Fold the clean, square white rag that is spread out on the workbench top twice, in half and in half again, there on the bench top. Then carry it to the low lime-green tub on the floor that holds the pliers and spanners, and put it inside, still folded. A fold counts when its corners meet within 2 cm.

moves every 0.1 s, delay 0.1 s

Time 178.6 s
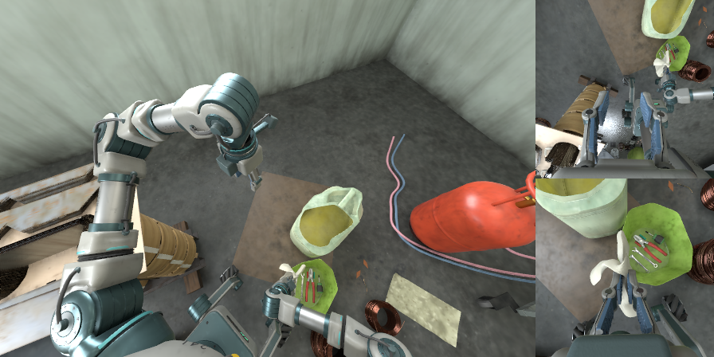C562 R524725243538589526556500417006e570641202 L487598304500600501575500434047e417579319

R485498502501483500500
R485498503501484500500
R488498504500485500500
R490499502500487500500
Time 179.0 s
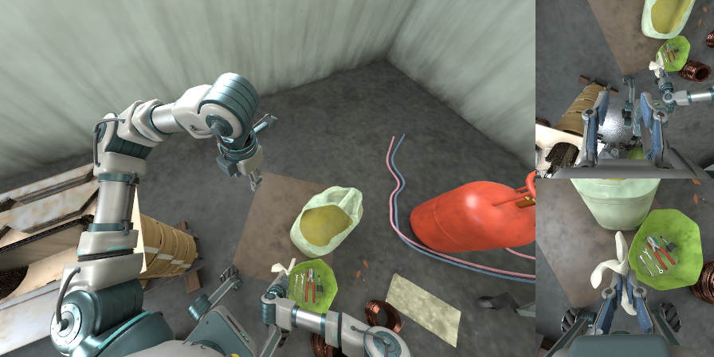C562 R518725244531588536575500434006e569640206 L487598304500600501575500434047e417579319

R492499502500491500500
R496499501500495500500
hold
hold
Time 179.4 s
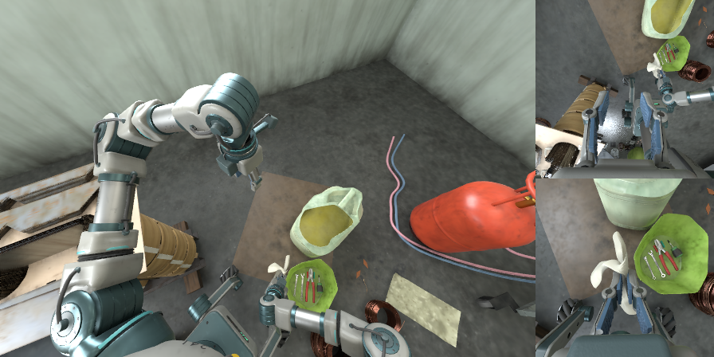C562 R516726245527588539583500444006e568638208 L487598304500600501575500434047e417579319

hold
hold
R500499499
R500500500
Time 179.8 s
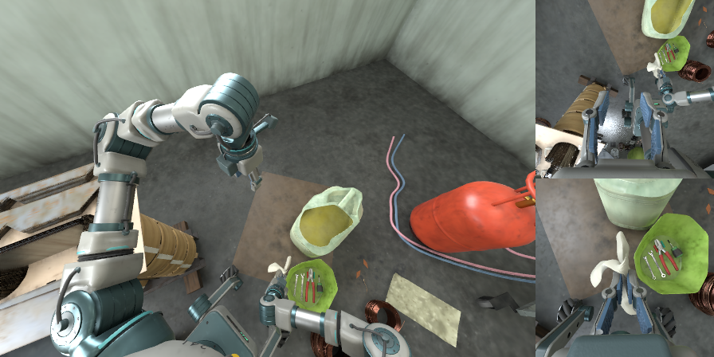C562 R516725245527588539583500444006e568638207 L487598304500600501575500434047e417579319

hold
hold
R500498499
hold
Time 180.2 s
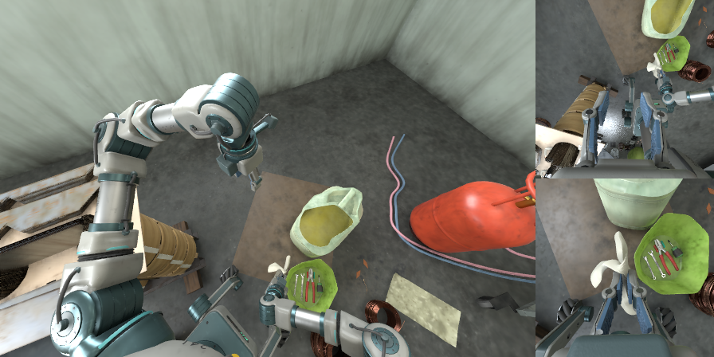C562 R516726245527588539583500444006e568638207 L487598304500600501575500434047e417579319

hold
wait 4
R500500500
R500509501
R500519502
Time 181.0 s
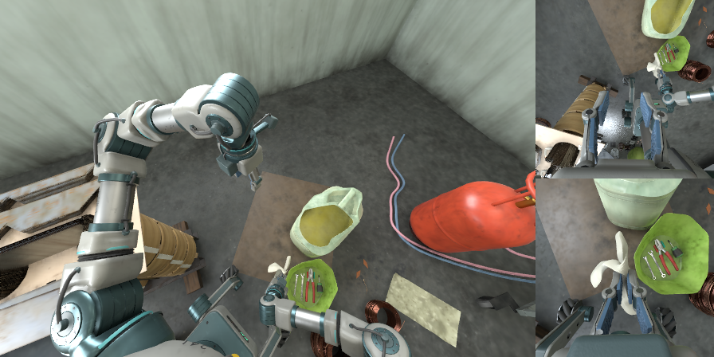C562 R516726245527588539583500444006e568638207 L487598304500600501575500434047e417579319

R500527505
R501531506501500499500
R502532506e485514503
R503531506e485509508
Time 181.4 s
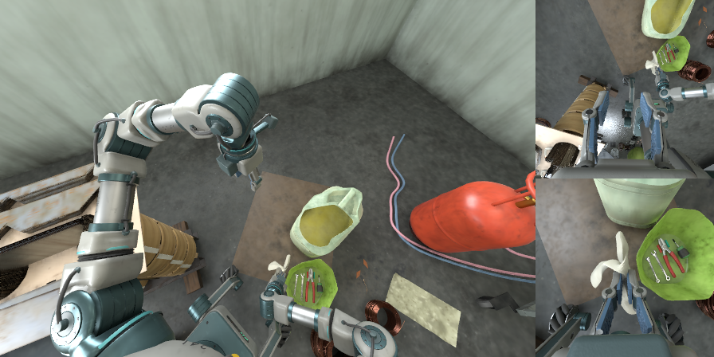C562 R516738248528588539582499443006e564645207 L487598304500600501575500434047e417579319

R507530503500500501500e488507505
R512529498498501502500e493508499
R519524492497503503500e502508489
R524521487496505504500e510510479
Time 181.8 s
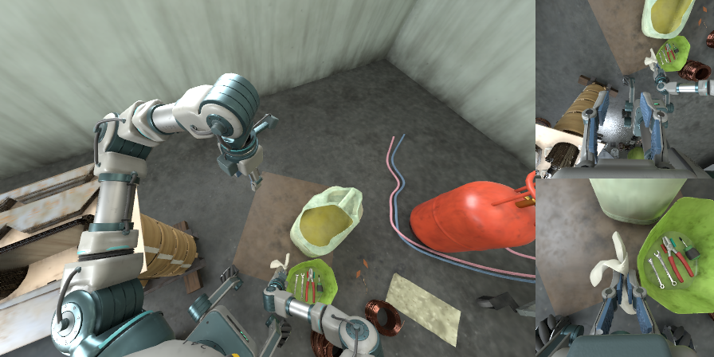C562 R520753249527588538582499443006e559649209 L487598304500600501575500434047e418579319

R528518485495505504500e513508478
R528516487495505504500e512506479
R527516488496506505500e509507479
R527518488495507505500e505506484
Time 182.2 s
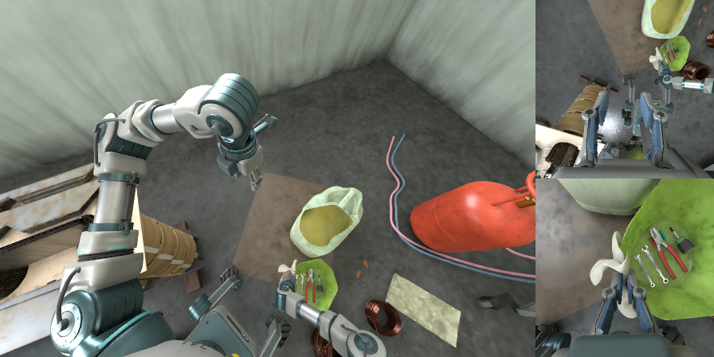C562 R531762244525592530577500436006e563652200 L487598304500600501575500434047e417579319

R526519488495509505500e502507487
R525520487495510506500e501510484
R525520487494511507500e499509488
R526520488494511507500
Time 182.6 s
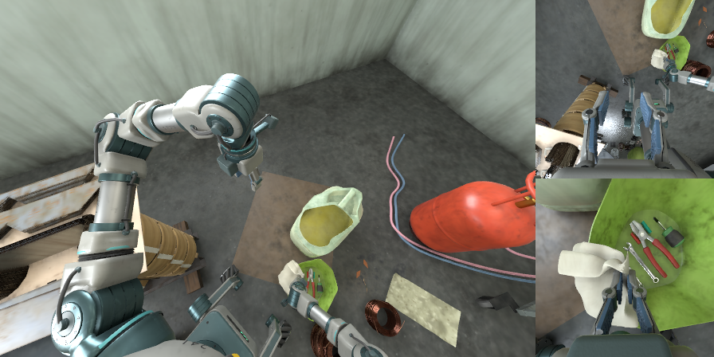C562 R542771238520596519568500427006e565655192 L487598304500600500575500434047e417579319

R525519489495511507500
R524517488495511507500e494509495
R525514487495512507500e493511491
R525513486496512507500
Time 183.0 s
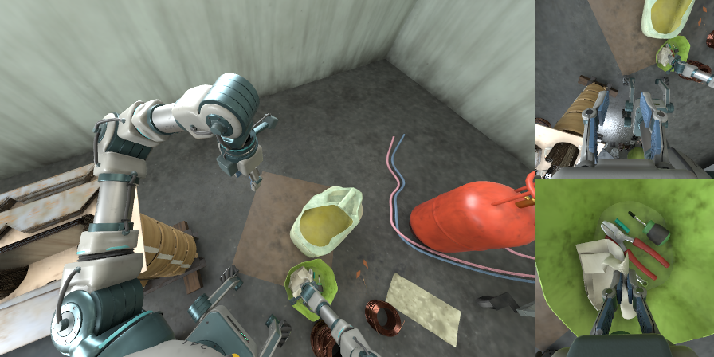C562 R554780233512599508554500416006e564658190 L487598304500600501575500434047e417579319

R526510487497511506500
R525508487498509505500
R521506488499507504500
R516504490499505503500
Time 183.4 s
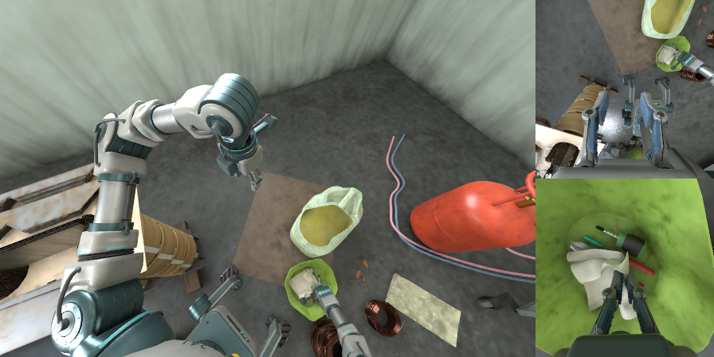C562 R565786228503600501540500408006e561662187 L487598304500600501575500434047e417579319

R508501493
hold
R499498499
hold
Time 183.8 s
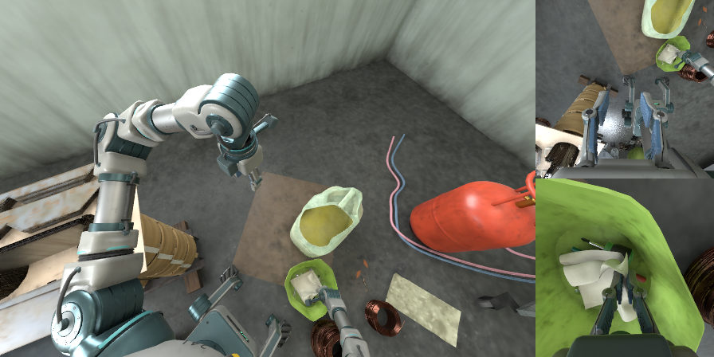C562 R570788225500600500536500407006e560664185 L487598304500600501575500434047e417579319

hold
hold
hold
R498497500
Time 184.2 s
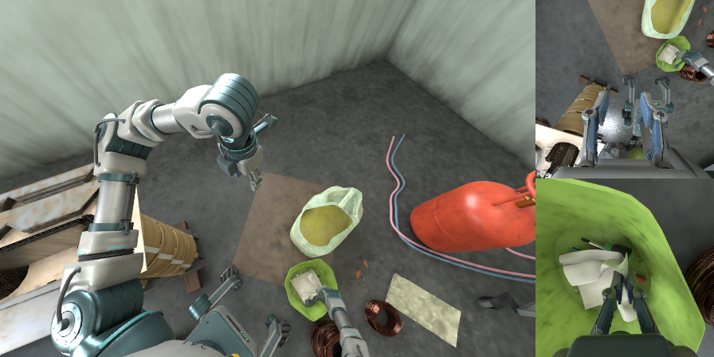C562 R570788225500600500536500407006e559664185 L487598304500600501575500434047e417579319

R498496500
hold
hold
hold
R496488502501499498500
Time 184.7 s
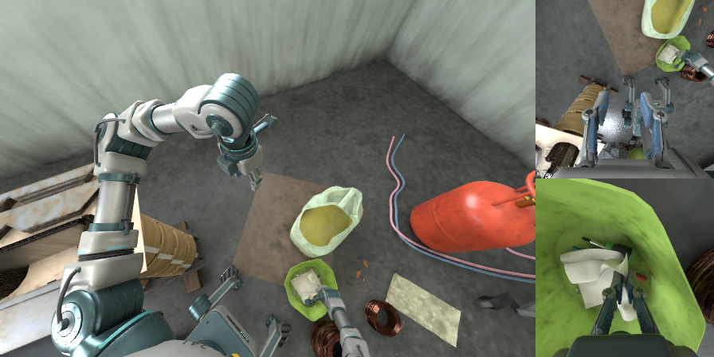C562 R569788225500600500536500407006e560664186 L487598304500600501575500434047e417579319

R492477504501497497500
R489468505502495496500
R486462505502493495500
R484456507502493494500
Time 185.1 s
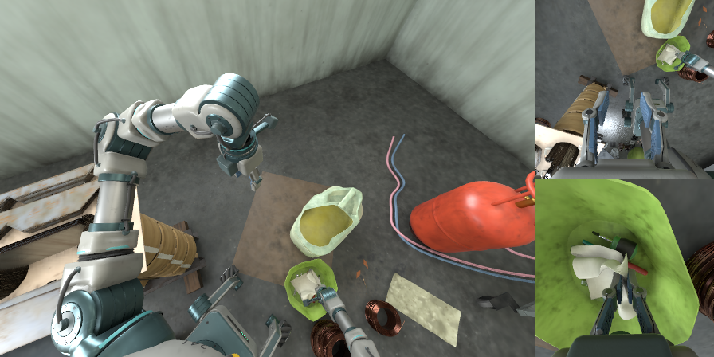C562 R566780227505600502540500408006e568656185 L487598304500600501575500434047e417579319

R482453508503493494500
R484451507503493495500
R487450505502493496500
R490448501502494496500
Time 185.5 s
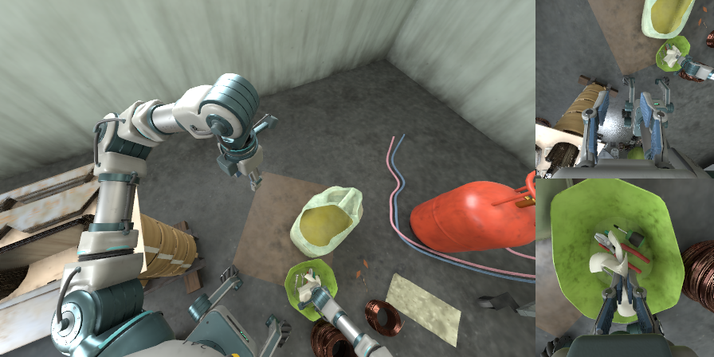C562 R559760230513599508550500413006e579644182 L487598304500600501575500434047e417579319

R491446498502495496500e517472493
R492446497502496497500e515472494
R492447497502496497500e513473493
R492448497502495497500
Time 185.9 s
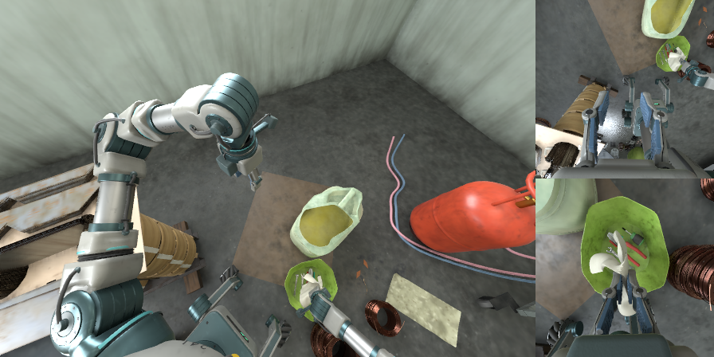C562 R555737230518598513557501418006e586632177 L487598304500600501575500434047e417579319

R492449497501495497500
R492447499501495497500
R493446500502496497500
R493447499502496496500e506473498
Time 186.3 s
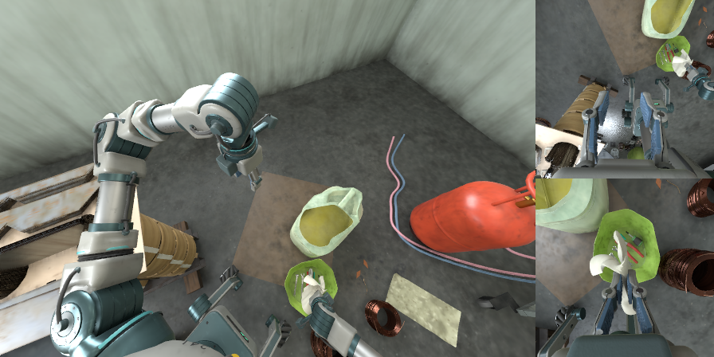C562 R552714229521596518562501422006e591620173 L487598304500600501575500434047e417579319

R493449497502495496500e505472499
R493455497501496497500
R494464498500497498500
R497479499500498498500
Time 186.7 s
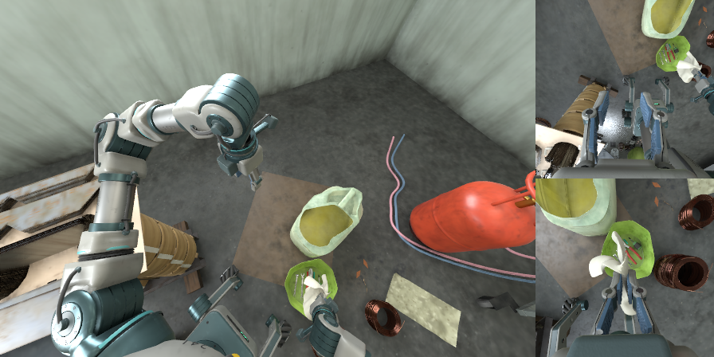C562 R549692229524594523567500426006e593609172 L487598304500600501575500434047e417579319

hold
hold
hold
hold
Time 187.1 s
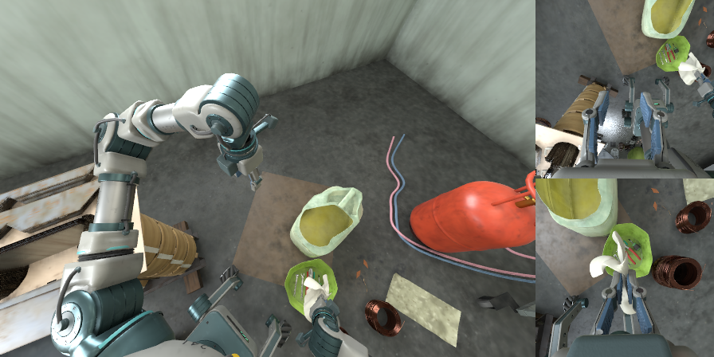C562 R548687228526594523568499427006e594607172 L487598304500600501575500434047e417579319

hold
R500499499
hold
R500499499
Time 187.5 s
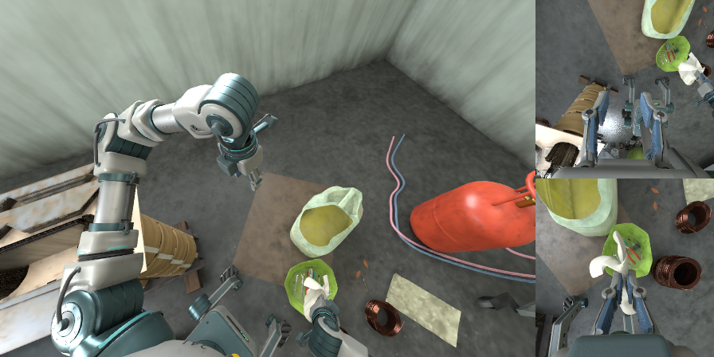C562 R548687228526594523568499427006e594607172 L487598304500600501575500434047e417579319

hold
hold
hold
R500498500 L499496499
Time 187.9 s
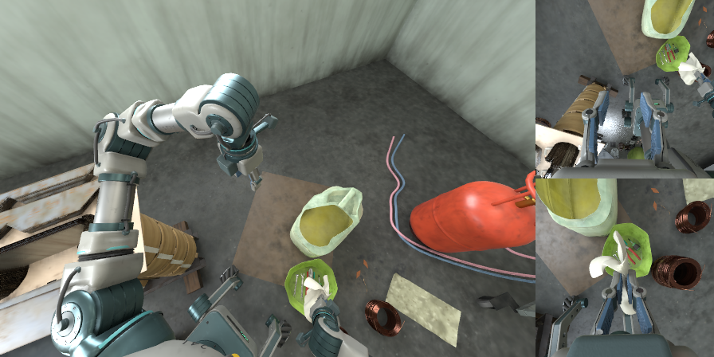C562 R548688228526594523568499427006e594607172 L487598304500600501575500434047e417579319

R500495501e499500496 L499493499e501496499
R500490501501500500500e498499493 L499488498e501491498
R500485500e497493492 L499483497501500499500e501487496
R500482499e495489492 L499481498e500484496
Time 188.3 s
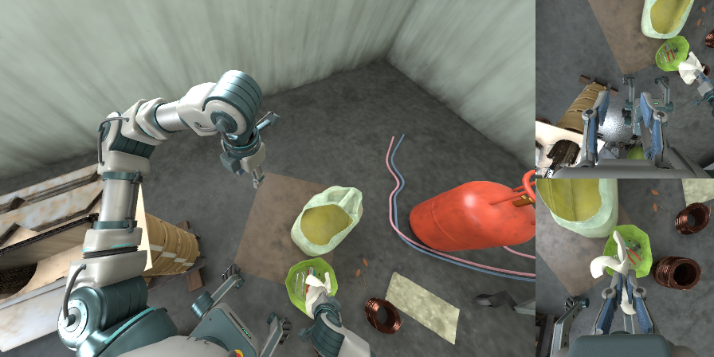C562 R550688231526594524568500427006e595610172 L488598306501600501575500434048e419580321

R500477500e494484492 L499477499e500481495
R499475499501500499500e494482492 L499475498e502480494
R500472500e494480492 L500472498501500500500e503478494
R500473500e494478492 L500473499e502478494
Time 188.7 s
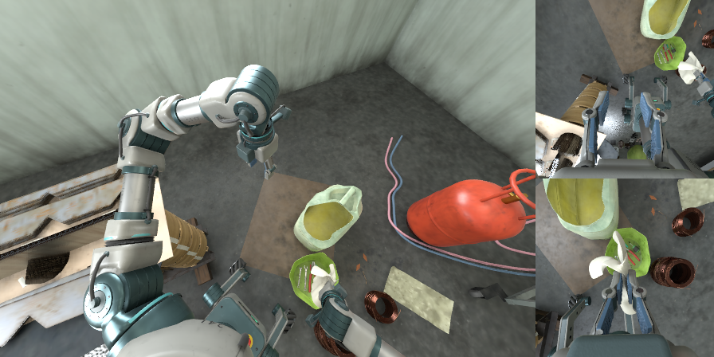C562 R558691240527593524568500427006e601616177 L496601315501600501575500434047e426584327

R500476499e494478493 L499476499e500479494
R500477499e494478494 L499476499e500479494
R500477499e494478494 L500476499e501479494
R499477499e494479495 L500478499e501479494
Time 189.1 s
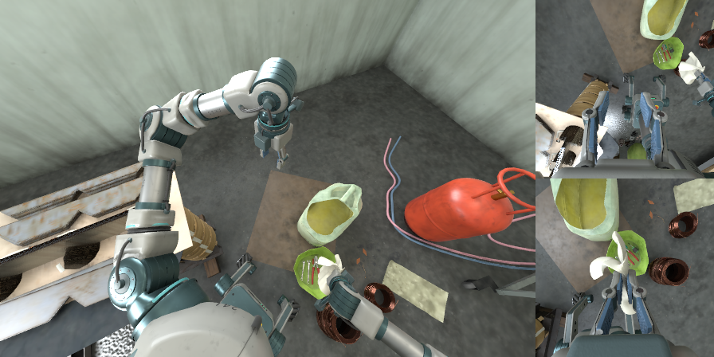C562 R567694250527593525568500427006e606619183 L504603324501600502575500434047e434587333

R499477500e494479495 L500478499e500480494
R499477500e494478496 L499477499e501480494
R499477499e495477496 L499476499e501479494
R500477499e495479495 L499477499e501479494
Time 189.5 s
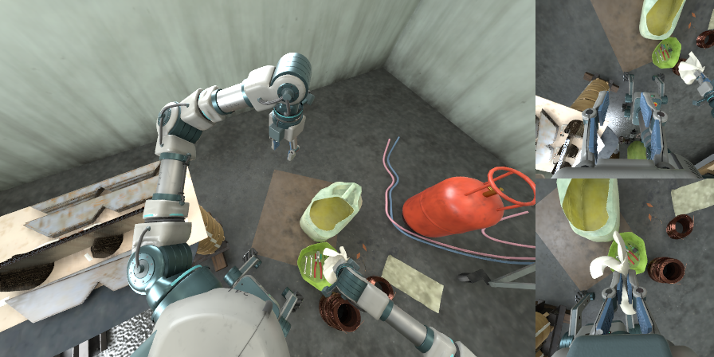C562 R575697259527593525568500427006e612622190 L512606333501600502575500434047e441590339

R500478499e495479496 L500478500e501480495
R499477499e495479496 L500478499e502481495
R499477499e495479496 L500477499e502480495
R499478499e495479497 L500478499e501480495
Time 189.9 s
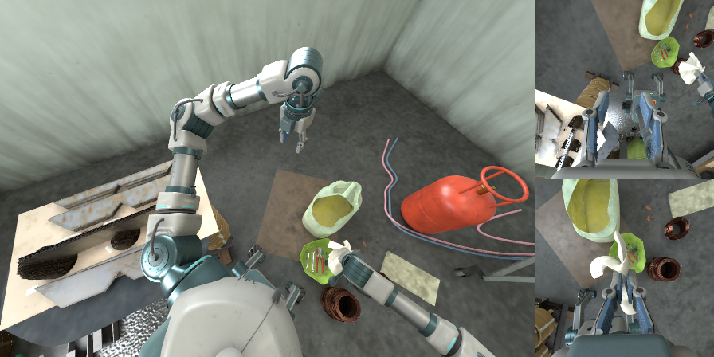C562 R581698266527593524568500427006e616623195 L519608341501600502575500434047e448591345

R499479499e495480497 L499479499e501480495
R500478500e495480497 L499479500e501480495
R500478499e495479497 L500478500e502479495
R499478499e496480497 L500478499500500500500e503480495
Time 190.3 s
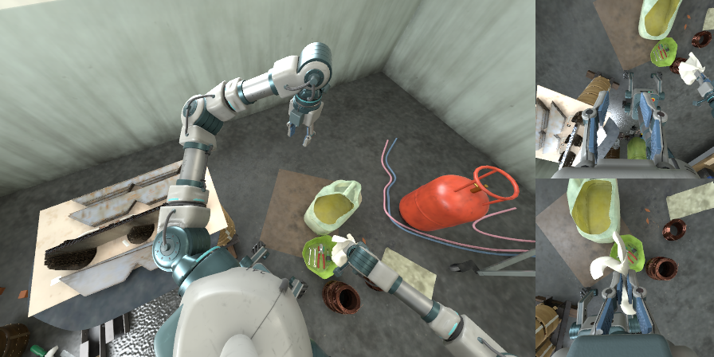C562 R588700273527593525568500427006e620625201 L525610348501600502575500434048e454593349

R499478499499499501500e496481497 L500478499e503480496
R499479499e496481498 L500480499e502481496
R499480499500500500500e496483498 L500480499e502482496
R500480499e496483498 L499479499500500500500e502482496
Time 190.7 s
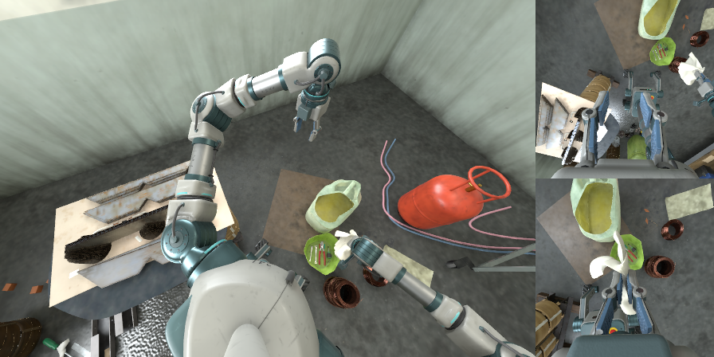C562 R592701279526594524569500427006e624625205 L531611354501600502575500434047e459593353

R500479499e496483498 L499479499e502481496
R499480499e496484498 L500481499500500500500e502482497
R499481499e496484498 L500481500e503482497
R499482499e496484498 L500482500e502482497
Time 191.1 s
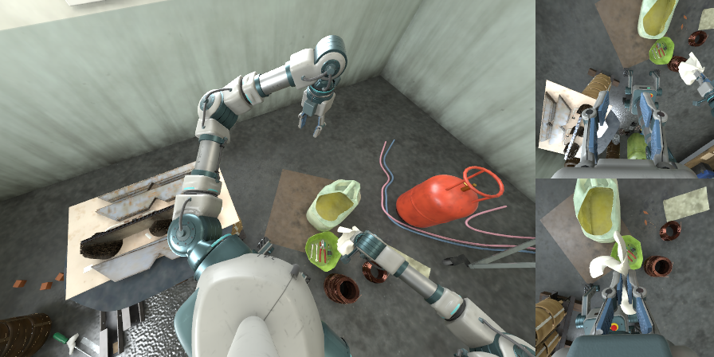C562 R597702284526594524569500427006e626627208 L535612359501600501575500434047e463594356

R499486499500500501500e496487499 L500486499500500500500e501484498
R499490499e497493499 L500490499e501489498
R500493499e498499499 L499494499e502494499
R500497499e499502499
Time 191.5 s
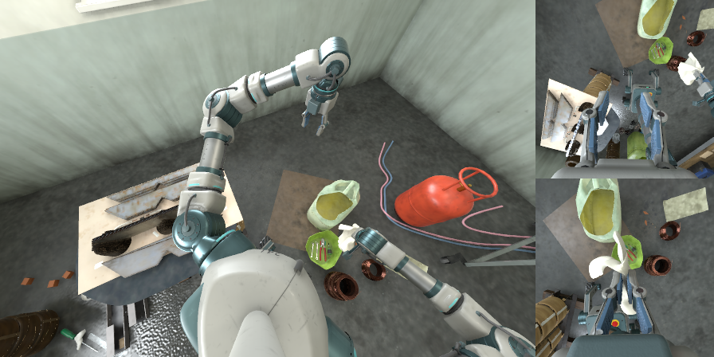C562 R599704287525594524569500427006e628629210 L538614362501600501575500434047e466594359

Re499502501 L500498499500500500500
hold
L499497499
R500497499
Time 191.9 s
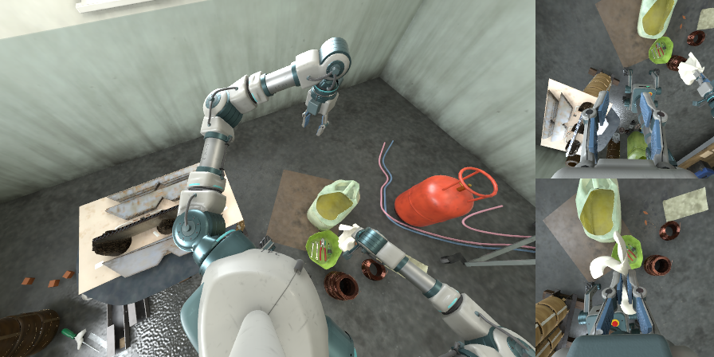C562 R599704287525594524568500427006e628629210 L538614362500600501575500434047e466594359

hold
hold
R499485501 L497500498500503500500
R499471503 L494502498500506500500e495497500
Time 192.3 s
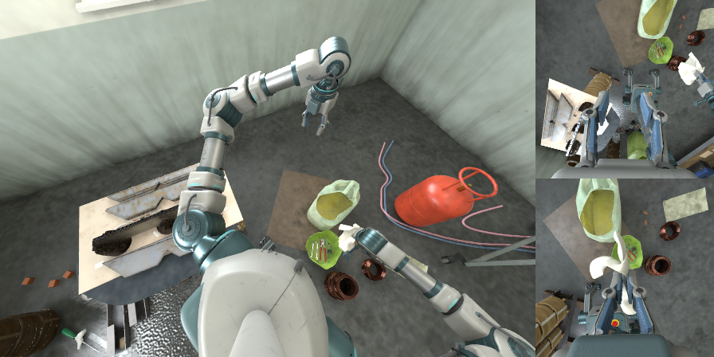C562 R599703286525594524568500427006e628629210 L538614362500600501575500434047e466594359

R498462504 L492503498500508500500e492496500
R497457504 L491502498500510500500e489493499
R499452505499500500500 L490504498500511500500e488494499
R501449506 L491506498500511500500e488495499
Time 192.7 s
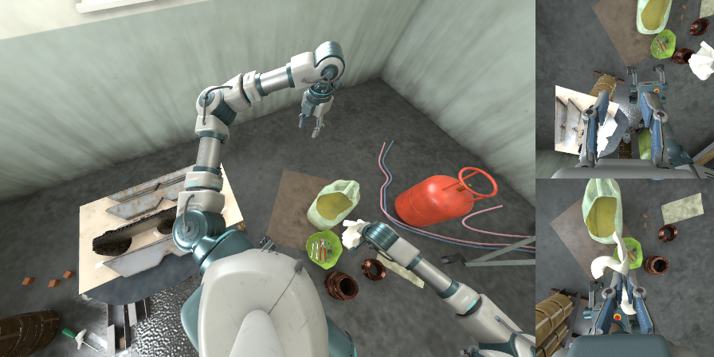C562 R599687289525594524569500427006e629622210 L535616362500600501565501424047e462592359

R501447505 L490506498499511500500e488495499
R501446503 L489504497499512500500e488493498
R500446503 L490504497500512499500e489497499
R499446504 L491504497500511499500e491501500
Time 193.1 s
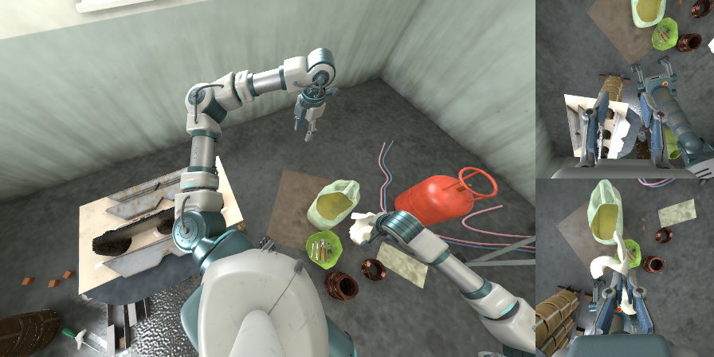C562 R600663291525594524569500427006e629610211 L531619361500600500551500414048e455589358

R499447505 L490505497500511500500e493504501
R500449506 L490505497500512500500e493505501
R502449505 L490505498500512500500
R504449503 L490506498500511500500
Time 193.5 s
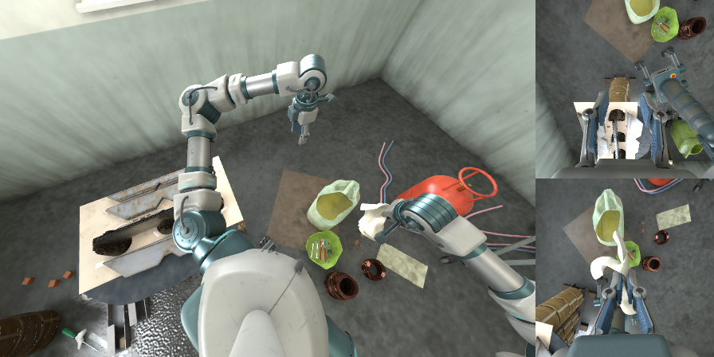C562 R600641293525594523569500427006e628599212 L527622360501600500534500406047e450590358

R504450503 L491505498500510500500
R502453503 L493503498500510500500
R500460503 L494502498500509500500
R498469503 L495503497500507501500
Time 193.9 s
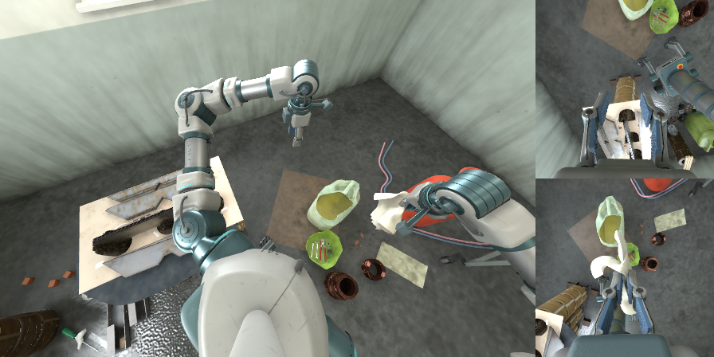C562 R601620295525594523569500427006e625590214 L523625360501600500519500402048e446593358

R499482501 L497501498
L499499499499501500500
hold
R500499499
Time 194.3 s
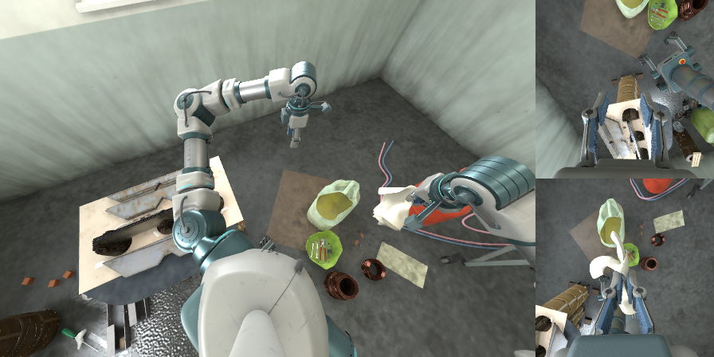C562 R601614296525594523569500427006e624586216 L522626360500600499514499401047e445594358

hold
hold
hold
hold
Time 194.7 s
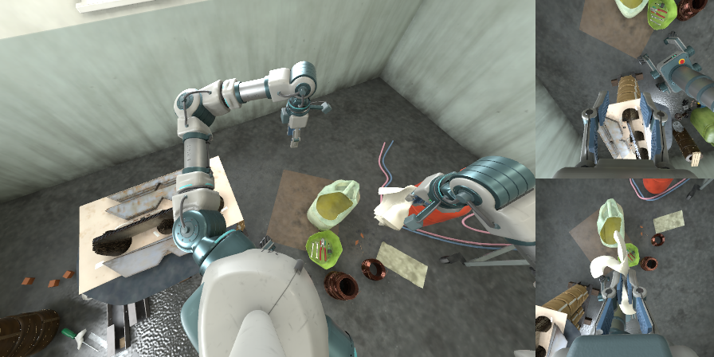C562 R601614296525594523569500427006e624586216 L522626360500600499514499401047e445594358

hold
hold
hold
hold
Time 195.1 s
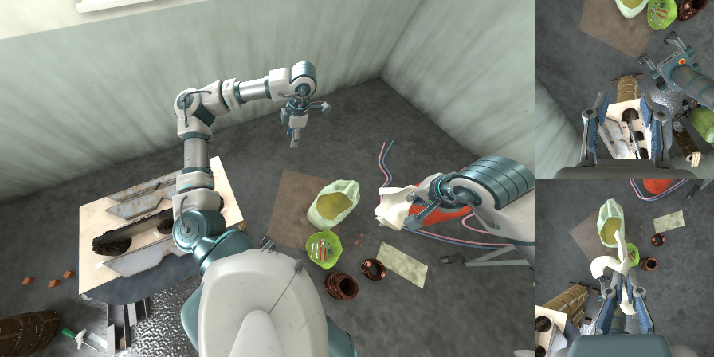C562 R601614296525594523569500427006e624586216 L522626360500600499514499401047e445594358

hold
hold
hold
hold
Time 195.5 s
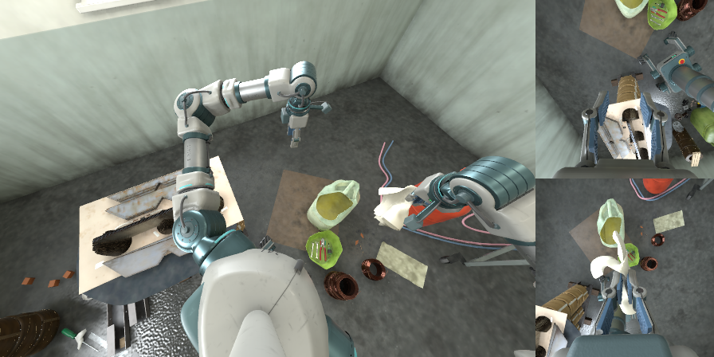C562 R601614296525594523569500427006e624586216 L522626360500600499514499401047e445594358

hold
hold
hold
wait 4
B496499500
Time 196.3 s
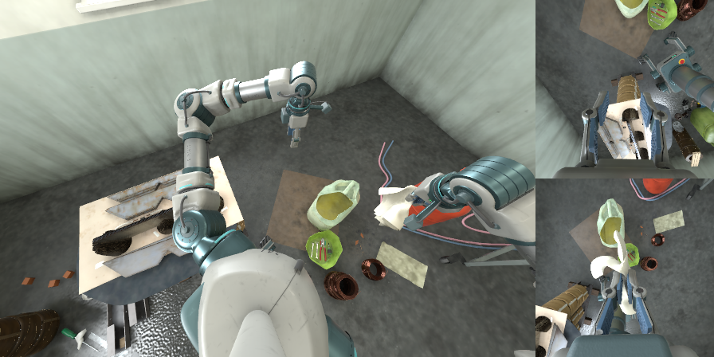C562 R601614296525594523569500427006e624586216 L522626360500600499514499401047e445594358

B485494499
B472488497
B460483496
B452480495
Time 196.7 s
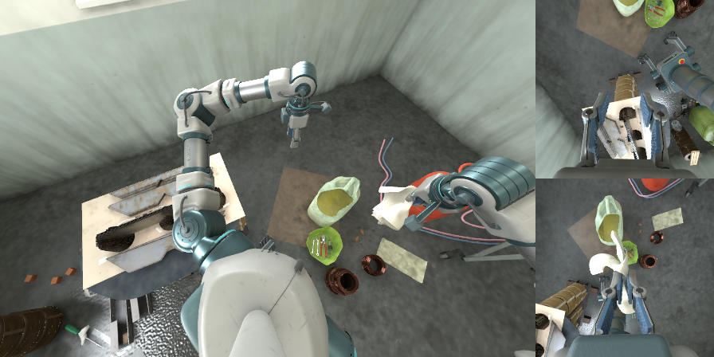C563 R601614295525594522569499427006e625586215 L523627358501600499514498401047e447593357

B449479494
B450480495
B456483496
L498501503 B466487496
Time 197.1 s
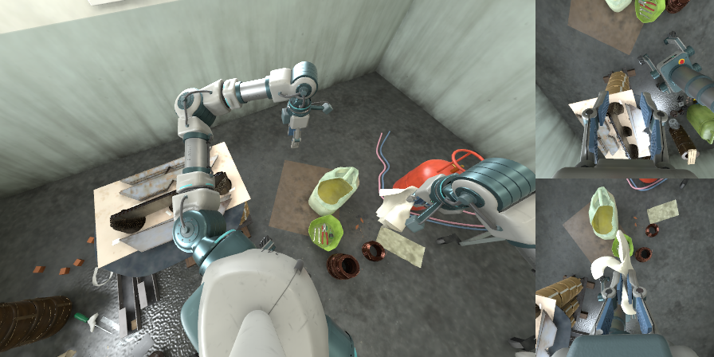C562 R601614296525594524568500427006e625586219 L523626360500600500514500401047e446593362

B479492497
L499501504500500500500
B499496496
B499490491
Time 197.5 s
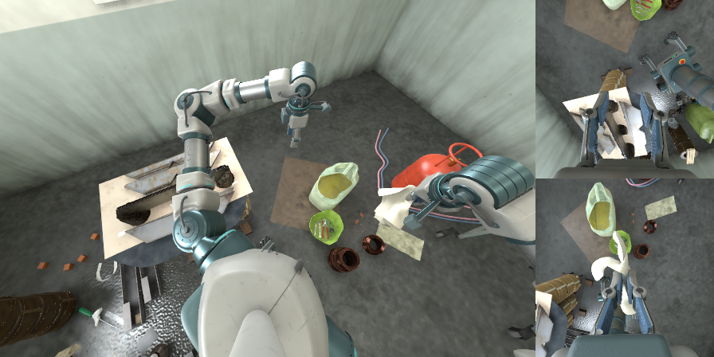C562 R601614297525594524569500427006e623586218 L522626361500600500514500401047e445594360

B498483485
B497476479
B495470474
B494465469
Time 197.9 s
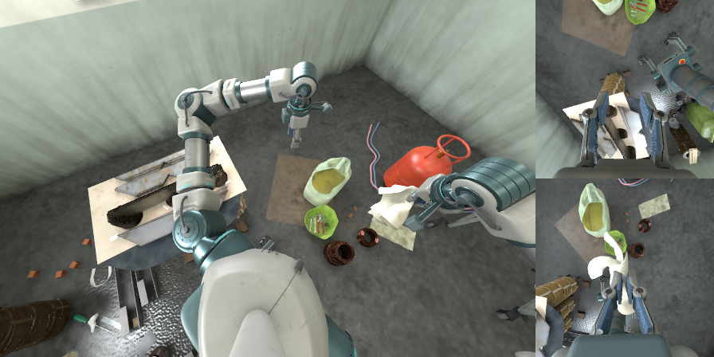C562 R602614295526594523568499427006e626586216 L524626359501600499514499401047e446593357

B493460463
B492455458
B490452454
B489448450
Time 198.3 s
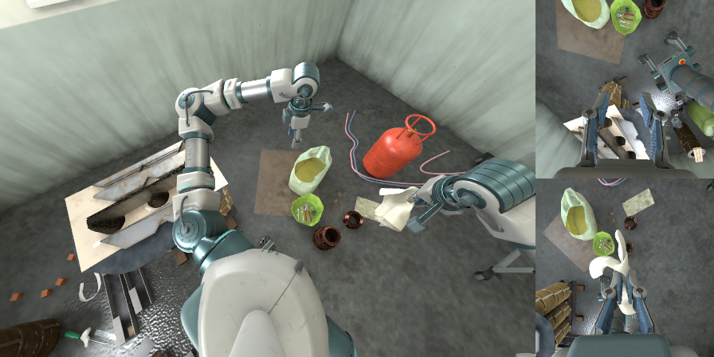C562 R602614295525594523569500427006e624586218 L524626359500600500514500401047e444593358

B489443447
L499498498 B488439443
B487436440
B486433438
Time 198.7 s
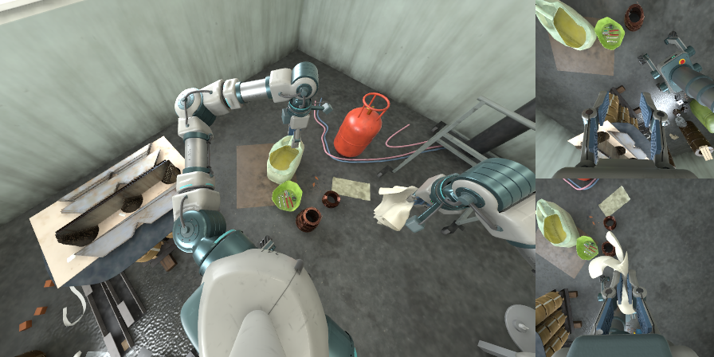C562 R602614295525594523569500427006e623586219 L523626359500600499514499401047e442593358

B486432437
B485431435
B485429434
B485430434
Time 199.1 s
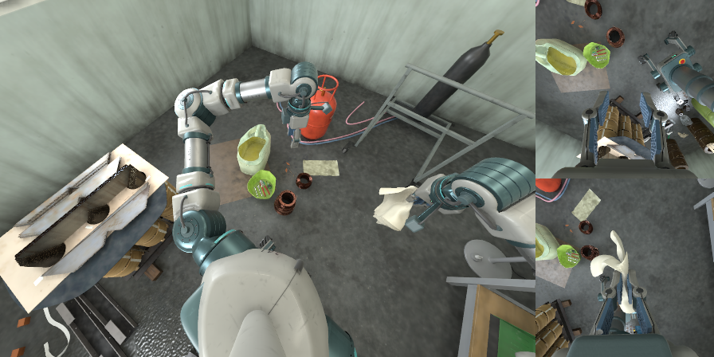C562 R601614295525594523569500427006e622586221 L523626359500600500514500401047e440593359

B485431435
B486431436
B486432437
B486434438
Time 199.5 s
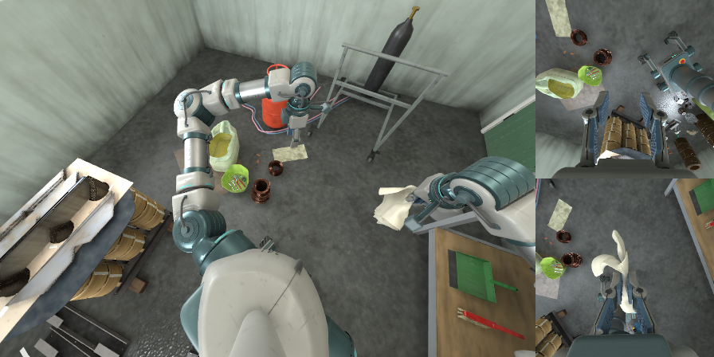C562 R601614296525594523569500427006e621586222 L522626360500600500514500401047e440593360

B487437441
B488440444
B489444448
B490448452
